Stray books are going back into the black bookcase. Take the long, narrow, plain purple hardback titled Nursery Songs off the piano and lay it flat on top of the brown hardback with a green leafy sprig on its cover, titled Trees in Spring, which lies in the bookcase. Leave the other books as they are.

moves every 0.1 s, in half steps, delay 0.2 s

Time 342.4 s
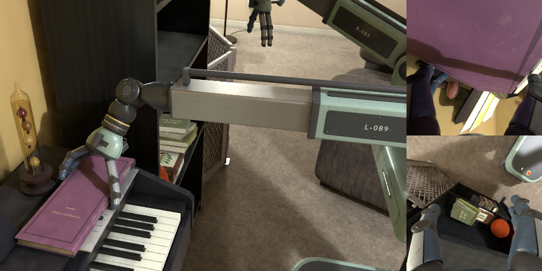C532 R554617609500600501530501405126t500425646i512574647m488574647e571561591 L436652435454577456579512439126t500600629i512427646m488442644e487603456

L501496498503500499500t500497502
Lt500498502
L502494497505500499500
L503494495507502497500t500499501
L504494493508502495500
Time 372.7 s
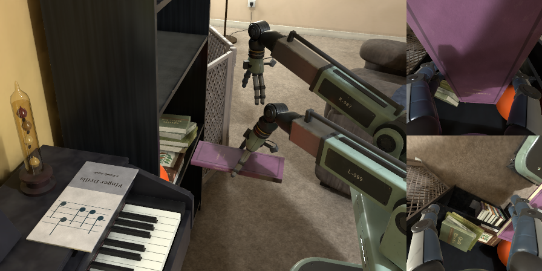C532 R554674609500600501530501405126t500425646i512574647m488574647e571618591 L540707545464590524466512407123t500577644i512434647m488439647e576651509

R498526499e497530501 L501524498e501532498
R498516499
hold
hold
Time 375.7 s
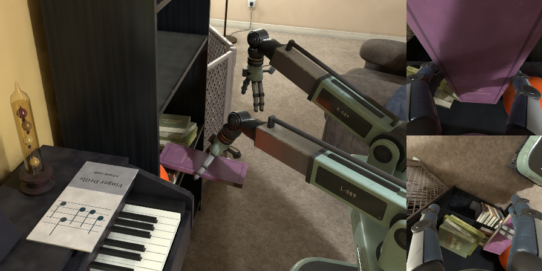C532 R554681609500600501530501405126t500425646i512574647m488574647e571625591 L508717552458587525464509407123t500577644i512434647m488439647e551662519

L445500514
L447500510
L451500508501500503500
L459500506
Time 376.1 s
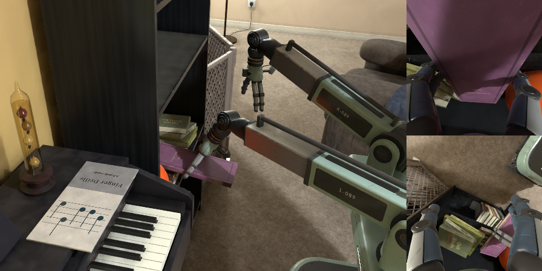C532 R554681609500600501530501405126t500425646i512574647m488574647e571625591 L499718554457587525464509407123t500577644i512434647m488439647e543663521

L467498504
L478496501
L487496499
hold
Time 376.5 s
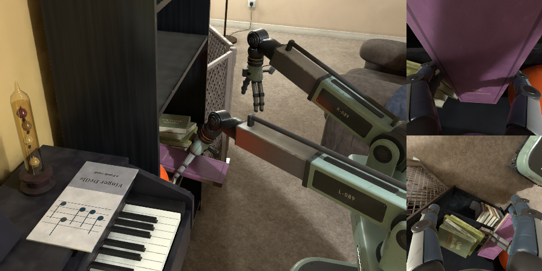C532 R554681609500600501530501405126t500425646i512574647m488574647e571625591 L492719556456586525464508407123t500577644i512434647m488439647e536664523

L498496499
hold
hold
L498494499
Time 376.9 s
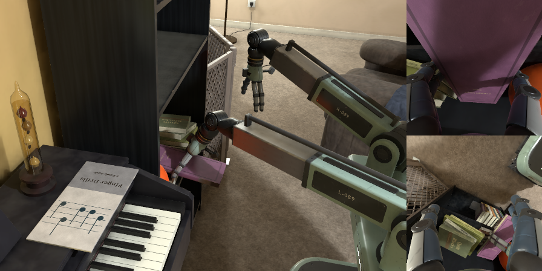C532 R554681609500600501530501405126t500425646i512574647m488574647e571625591 L490719556456586525464509407123t500577644i512434647m488439647e535665523

hold
L493494500
L487494502
L484496504
L482496503
L484496504
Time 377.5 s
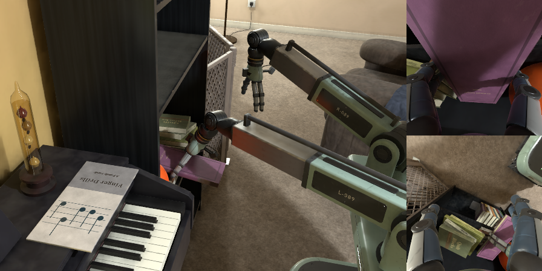C532 R554681609500600501530501405126t500425646i512574647m488574647e571625591 L489719556456586525464509407123t500577644i512434647m488439647e534665523

L484498504
L485498502
L486498501
L486500501
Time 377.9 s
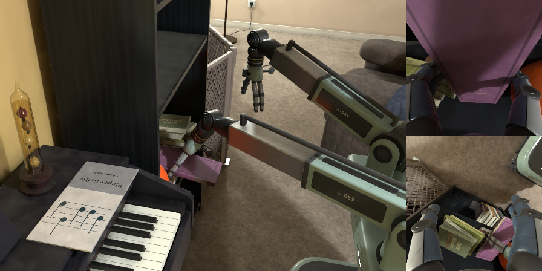C532 R554681609500600501530501405126t500425646i512574647m488574647e571625591 L486719557456586525464509407123t500577644i512434647m488439647e531665524

L486500501
L486504501
L487504502
L490502501
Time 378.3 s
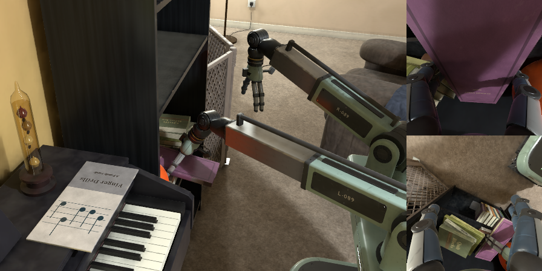C532 R554681609500600501530501405126t500425646i512574647m488574647e571625591 L483720558456586525464509407123t500577644i512434647m488439647e529666525

hold
L498496499
hold
hold
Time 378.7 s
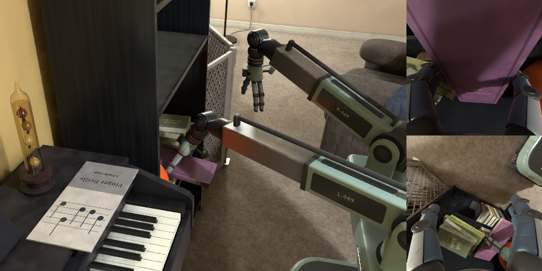C532 R554681609500600501530501405126t500425646i512574647m488574647e571625591 L481721558456586525464509407123t500577644i512434647m488439647e527667526

L498496499
L497498498
L495500497
hold
L498500496
hold
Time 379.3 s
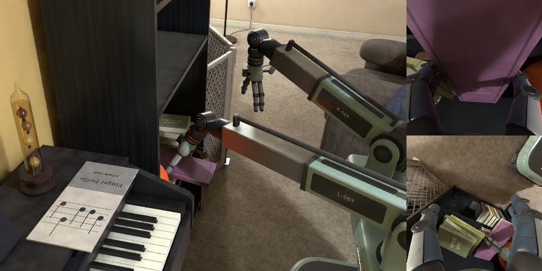C532 R554681609500600501530501405126t500425646i512574647m488574647e571625591 L481722558456586525464508407123t500577644i512434647m488439647e526667526

L501498498500500500500
L501498498
hold
Li500502500
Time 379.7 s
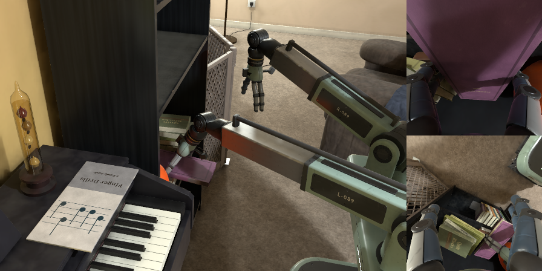C532 R554681609500600501530501405126t500425646i512574647m488574647e571625591 L481722558456586525464508407123t500577644i512434646m488439647e526667526

Lt500512494i500495500m500494500
Li500497501m500493500
Lt500512494m500492499
L498500499i500499500m500496499
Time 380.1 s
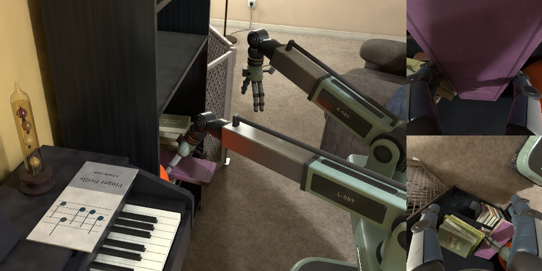C532 R554681609500600501530501405126t500425646i512574647m488574647e571625591 L481722558456586524464508407126t500581642i512431646m488437648e526667526

Lt500501500m500501500
Lt500497502m500503500
Lt500496502
hold
